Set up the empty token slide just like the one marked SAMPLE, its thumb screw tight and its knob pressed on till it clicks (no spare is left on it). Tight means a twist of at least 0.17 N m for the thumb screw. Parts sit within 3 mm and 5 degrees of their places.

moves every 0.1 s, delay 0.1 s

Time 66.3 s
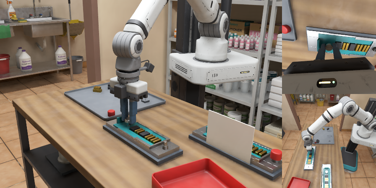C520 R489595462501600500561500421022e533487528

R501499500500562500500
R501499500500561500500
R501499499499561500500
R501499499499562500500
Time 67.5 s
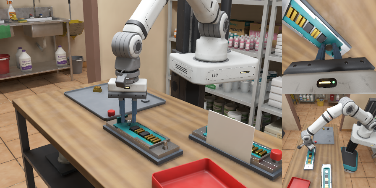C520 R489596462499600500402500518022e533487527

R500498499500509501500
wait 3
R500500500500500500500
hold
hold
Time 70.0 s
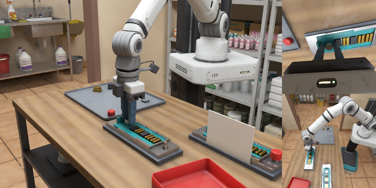C520 R489595462501600500571499430029e533486528

R500500500500438500500
R500500500500438500500
R500499500500439500500
R500500500500439500500
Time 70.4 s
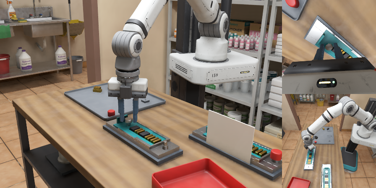C520 R490595461501600501600499508029e533487528

R500500500500438500500
R500500501500438500500
R500499500500438500500
R500500500500438500500
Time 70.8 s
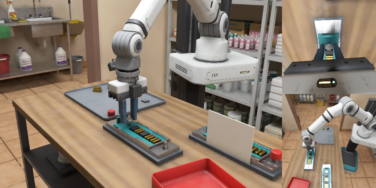C520 R490595462500600501560499580029e533487528

R499500500500438500500
R500500500500439500500
R500499500500440500500
R501499500500449500500
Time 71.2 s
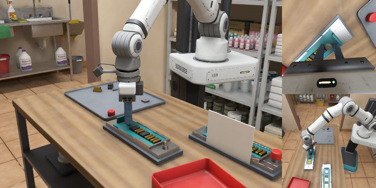C520 R490595462499600501479499598029e533487528

R500500500500461500484
R500500500500478500500
R500500500500491500500
R500500500
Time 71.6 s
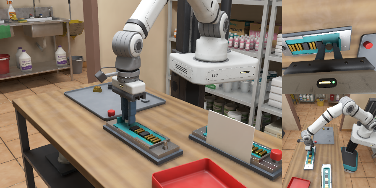C520 R490595463499600501437499578023e533487528

R500500500500503500500
R500500500500517500500
R500500500500533500500
R500500500500548500500
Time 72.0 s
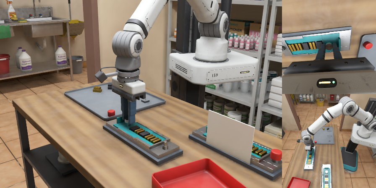C520 R490595463499600501449499586022e533487528

R500500500500557500500
R500500500500561500500
R500500500500562500500
R500500500500562500500
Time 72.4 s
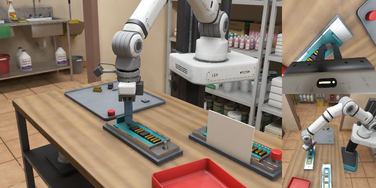C520 R490595462499600501513499599022e533487528

R500500500500562500500
R500500500500562500500
R500500500500562500500
R500500501500562501500
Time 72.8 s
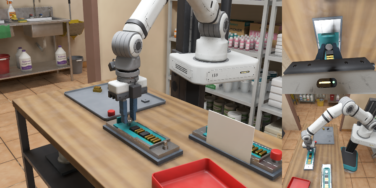C520 R490595461501600501584499555022e533487528

R500500501500562501500
R500500501500561500500
R500500501500561500500
R500500501500562500500
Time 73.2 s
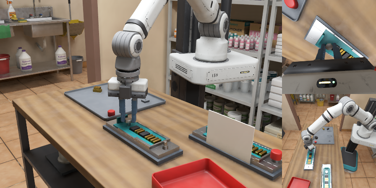C520 R489595461501600500593499464022e533487528

R500500501500562500500
R500500500500562500500
R500500500500562500500
R500500500500562500500
